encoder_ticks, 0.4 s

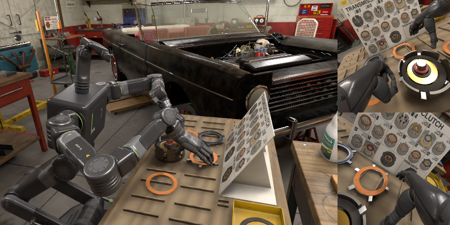R joints 95 45 -72 109 -124 84 -109, 581 -163 68, 2 14 -99, 99 -14 0, 96, tips 15 -24 116, 22 118 116, 4 119 118, -13 119 114, -28 113 96. L joints 103 41 -84 122 61 -69 82, 490 34 62, -6 -30 -95, -98 18 0, 0, tips 17 -40 106, 19 -50 107, 7 -44 68, -10 -41 60, -21 -41 55. Torso joints 148. Base. Camera 588 -1014 642, -11 91 -40, 99 11 -3
3126,2561,1233,3286,642,2998,810,96,15,-24,116,22,118,116,4,119,118,-13,119,114,-28,113,96,3217,2509,1091,3436,2747,1261,2981,0,17,-40,106,19,-50,107,7,-44,68,-10,-41,60,-21,-41,55,148,0,0,2048

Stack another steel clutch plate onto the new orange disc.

3100,2639,1258,3466,650,3031,932,96,15,-25,116,22,118,117,4,118,118,-13,119,114,-28,115,94,3217,2508,1090,3435,2747,1261,2981,0,18,-42,105,20,-48,106,7,-44,69,-10,-41,61,-21,-40,55,148,0,0,2048
